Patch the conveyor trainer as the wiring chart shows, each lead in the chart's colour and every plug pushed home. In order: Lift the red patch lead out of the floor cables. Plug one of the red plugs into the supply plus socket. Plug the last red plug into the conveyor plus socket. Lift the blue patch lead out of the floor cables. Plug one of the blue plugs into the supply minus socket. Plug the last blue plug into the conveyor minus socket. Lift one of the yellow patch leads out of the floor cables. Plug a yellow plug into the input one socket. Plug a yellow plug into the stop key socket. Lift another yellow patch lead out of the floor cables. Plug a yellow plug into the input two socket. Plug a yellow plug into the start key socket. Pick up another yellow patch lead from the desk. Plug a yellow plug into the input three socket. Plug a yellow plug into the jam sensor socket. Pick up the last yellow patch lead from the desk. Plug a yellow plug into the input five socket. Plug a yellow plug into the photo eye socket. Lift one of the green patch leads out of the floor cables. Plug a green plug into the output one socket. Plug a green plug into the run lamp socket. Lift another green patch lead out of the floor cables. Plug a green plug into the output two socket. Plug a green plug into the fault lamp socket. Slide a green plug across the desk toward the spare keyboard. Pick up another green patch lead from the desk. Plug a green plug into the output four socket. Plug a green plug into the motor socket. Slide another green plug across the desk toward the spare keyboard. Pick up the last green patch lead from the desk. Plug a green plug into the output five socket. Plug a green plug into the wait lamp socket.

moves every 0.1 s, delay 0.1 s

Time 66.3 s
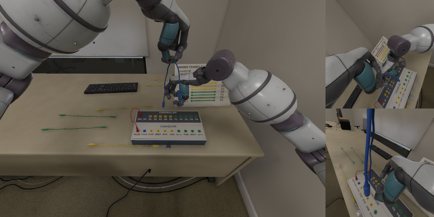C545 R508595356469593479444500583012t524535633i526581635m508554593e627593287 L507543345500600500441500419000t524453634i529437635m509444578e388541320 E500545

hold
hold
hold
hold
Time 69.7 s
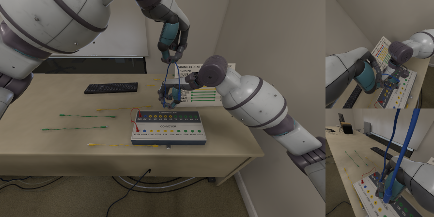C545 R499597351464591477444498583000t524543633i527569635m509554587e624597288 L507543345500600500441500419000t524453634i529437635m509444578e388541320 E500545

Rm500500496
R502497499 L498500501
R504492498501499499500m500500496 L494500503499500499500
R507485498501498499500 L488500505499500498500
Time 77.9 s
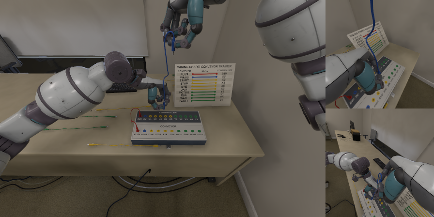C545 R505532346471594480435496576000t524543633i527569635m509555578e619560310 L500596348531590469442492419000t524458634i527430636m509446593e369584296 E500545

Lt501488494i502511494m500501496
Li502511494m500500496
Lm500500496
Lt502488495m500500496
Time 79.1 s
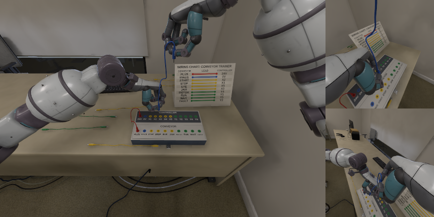C545 R507542346471594481436496577000t524544633i527569636m509556578e623568304 L490599348530591473438497421000t523456633i527431636m509444579e360583286 E500545

R508550500499502500500 L461524500506505500500
R509551501499503500500 L468530500505504500500
R509552501499502500500 L479538500503503500500
R510552502499502500500 L488543500e493508482
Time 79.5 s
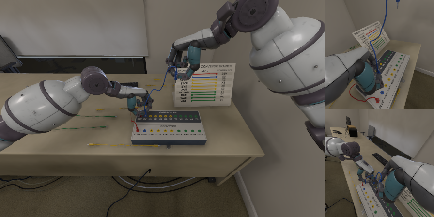C545 R510560347470593480438497579000t524543633i528569636m509556578e628576297 L476608348529593478434503425000t523456633i527431636m509444579e352583276 E500545

R509551502499503500500 L495545500
R509551501499503500500 L498542500
R509552500499502499500 L500536499
R509550500499502500500 L500527499501500500500
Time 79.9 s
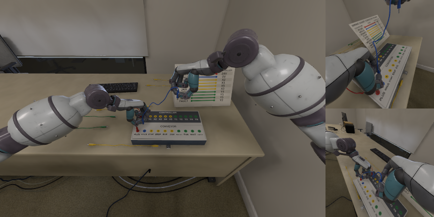C545 R514582347469593480441498581000t524543633i528569636m509556578e634586285 L473626348529593479433504426000t523456633i527431636m509444579e351588270 E500545

R508544501499502500500 L500517500
R507536501 L500510500
R504525500500501500500t501510496i501490495m500499501 L500504500
R502516500500501500500
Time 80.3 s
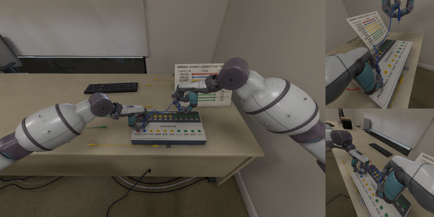C545 R517602347469593479443500582000t524543633i528569636m509556578e637594275 L473634348529594479433504426000t523456633i527431636m509444579e351592268 E500545

R501507500m500500501
hold
Rt502509496i502491495
hold
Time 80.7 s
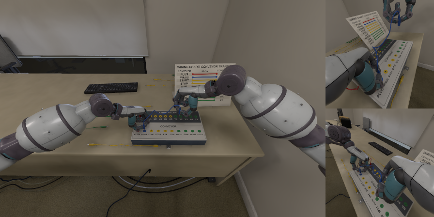C545 R517604347469593479444500583000t524543633i527569636m509556579e637595274 L473635348529594479433504426000t523456633i527431636m509444579e351592268 E500545

hold
L500501500499500500500
L500503501497500499500
L500505501497500498500
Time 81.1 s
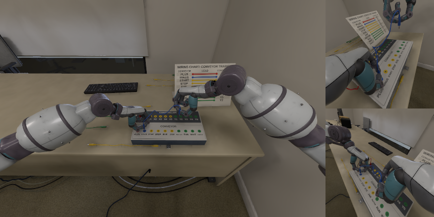C545 R517604347469593479444500583000t524543633i528569636m509556579e637594274 L473635348529593479433504426000t523456633i527431636m509444579e351592268 E500545

L500506500
L500507499
L500506500
L500506500
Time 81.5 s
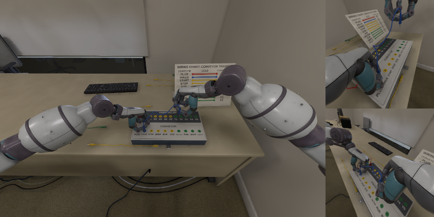C545 R517604347469593479444500583000t524543633i528569636m509556579e637594274 L473638348530592477433503426000t523456633i527431636m509444579e352593268 E500545

L500506500
R500501500 L500507500
L500508500
L500508500
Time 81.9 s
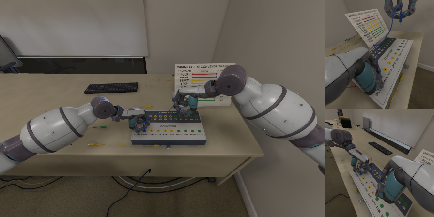C545 R517604347469593479444500583000t524543633i528569636m509556579e637595274 L473639349530592477433503426000t524456633i527431636m509444579e352594268 E500545

L500510499
L501511499
L501513499
L501512499
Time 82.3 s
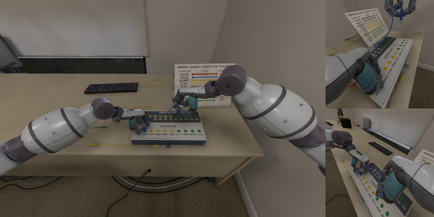C545 R517605347469593479444500583000t524543633i528569636m509556579e637595275 L473641349530592477433503426000t524456633i527431635m509444579e352594268 E500545

L500513499
L500500500
L500500500
hold
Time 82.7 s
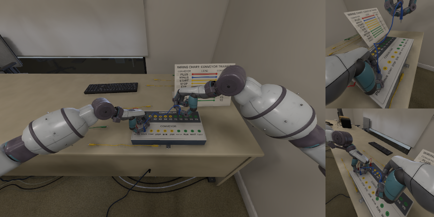C545 R517605347469593479444500583000t524543633i528569636m509556579e637595274 L473641348530592477433503426000t524456633i527431635m509444579e352594267 E500545

hold
hold
hold
Lt502488495i502511494
L500501499t500498499i500502499
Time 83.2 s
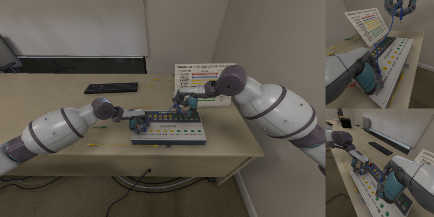C545 R517604347469593479444500583000t524543633i528569636m509556579e637595274 L473641348530592477433503426000t524457633i527431635m509444579e352594268 E500545

Lt500501500i500499500
hold
Lt500501500i500499500
Lt500501500i500499500
Lt500505500i499496500
Lt501509502i499490500m500501506
Lt501508500i499489499m500500507
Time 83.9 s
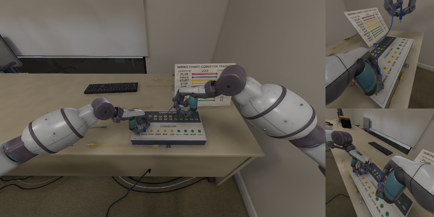C545 R517605347469593479444500583000t524543633i528569636m509556579e637595274 L473641348530592477433503426005t524461633i527427636m509444579e352595267 E500545

Lt500503500i499494500m500500507
Lt500499499m500500507
Lm500501506
Lm500501505
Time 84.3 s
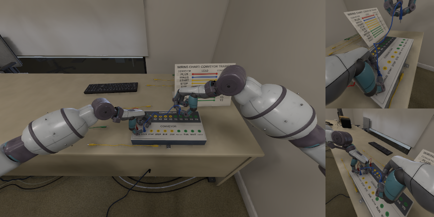C545 R517604347469593479444500583000t524543633i528569636m509556579e637595274 L473641348530592477433503426013t524465633i526419636m509445590e352595267 E500545

hold
hold
L500498500
L498495501
L496490503
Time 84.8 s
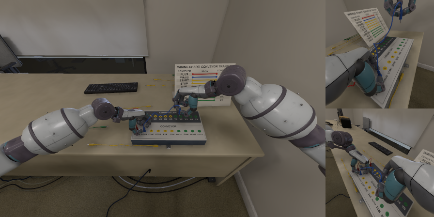C545 R517605347469593479444500583000t524543633i528569636m509556579e637595274 L473640348530592477433503426012t524465633i526419636m509446592e352594267 E500545

L493484505
L490478508
L487471510
L486464510
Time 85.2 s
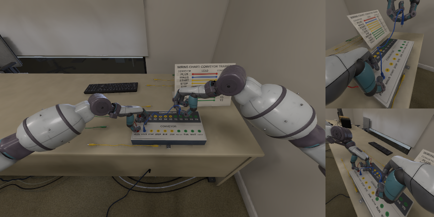C545 R517604347469593479444500583000t524543633i528569636m509556579e637595274 L470635350530592477433503426012t524465633i526419636m509446592e351592268 E500545

R499500501 L486457510
R498499503 L489452508e494479508
R494497508 L488452509
R488494517500499500500 L482458511499499500500
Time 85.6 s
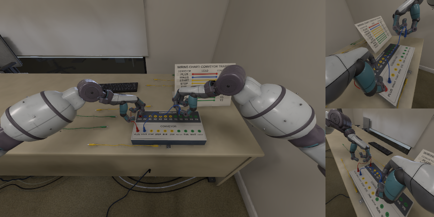C545 R517604348469593479444500583000t524543633i528569636m509556579e637595275 L465618354530592477433503426012t524465633i526419636m509446592e349585270 E500545

R480491526501498500500 L473470515499498500500
R474488535 L464483520499497501500
R469486539501498500500t503510496 L457493523499497501500
R465486539502498500500t503511495i502490494 L452499525499496501500
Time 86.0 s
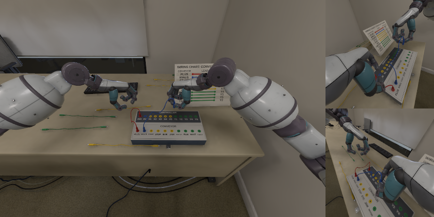C545 R508600360469593479442499582000t524543633i528569636m509556579e624595290 L452604361530593477435502424012t524465633i526419636m509446592e345577270 E500545

R461487535502498500500t503513494i502488493 L452501525499496501500e493491493
R457488529502498500500t503514493i502486492 L455501524499496501500e495491496
R453490523502497500500t503516492i503485491 L460500521499497501500
R451492515503497500500t503518491i503483490 L469501516500497501500
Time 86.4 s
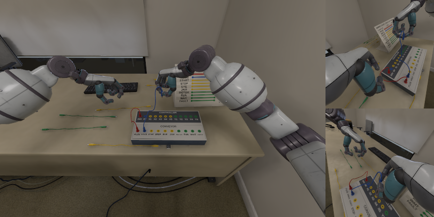C545 R494596372470593479439498579000t524544633i527569636m509556579e611594301 L435604371530592477439501421012t524465633i526419636m509446592e344575268 E500545

R453497508503497500500t504519490i504483489 L479500511
R459505502502498500500 L489500505
R469518499502498500500i503482489
R482533499e491514496
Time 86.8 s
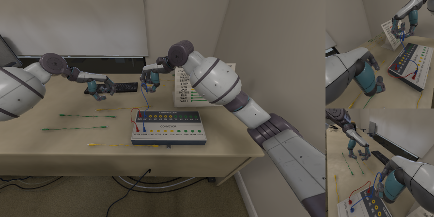C545 R473595377471594479435497576000t524544633i527569636m509556579e593594311 L426604376531593478441500419012t524465633i526419636m509446592e343574268 E500545

R492545500e500520489
R498552500e502524485
R499553499t503516492i503485491m500500499e502525483
R500551499t502512494i502489493e502522483
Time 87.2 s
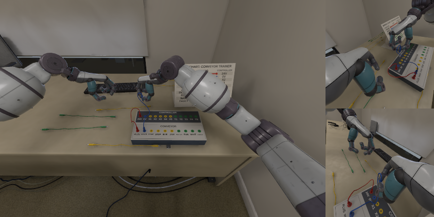C545 R470614377471594480435496576000t524544633i527569636m509556579e593602306 L426604376530593478441500419012t524465633i526419636m509446592e343574268 E500545

R500546500t502509496i502491495e501519485
R501538500 L500500500
R500528499
R501518500
